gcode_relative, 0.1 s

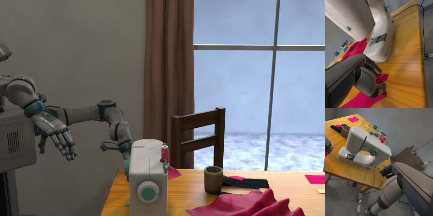R 599 0 1029, 0 0 -100, 88 48 0, 93, tips 15 -10 122, 21 103 119, 4 105 123, -13 105 119, -28 101 98. L 540 337 786, 4 -1 -100, -100 0 -4, 27, tips 15 -27 121, 21 -72 123, 4 -65 122, -13 -64 119, -28 -66 108. Camera 1686 -515 1488, -73 63 -26, 66 75 0

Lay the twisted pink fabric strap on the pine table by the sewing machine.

T2 G91 G1 X-1.0 Y-0.3 Z6.5 A0.2 B0.1 C0.5 S39.6
T2 M100 (thumb) -0.1 3.4 0.2
T2 M100 (index) 0.0 -2.5 0.0
T2 M100 (middle) 0.0 -5.4 -0.3
T2 M100 (ring) 0.0 -5.6 0.0
T2 M100 (little) 0.4 -4.7 0.0
